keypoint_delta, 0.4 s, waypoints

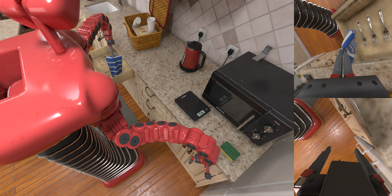R 268 897 162, 0 100 0, 98 0 -21, 80. L -343 778 1052, 8 91 -42, -17 42 89, 3. Camera 1811, -3 81 59, 100 4 0

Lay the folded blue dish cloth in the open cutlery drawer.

R500500500 L502511497500498497498502505
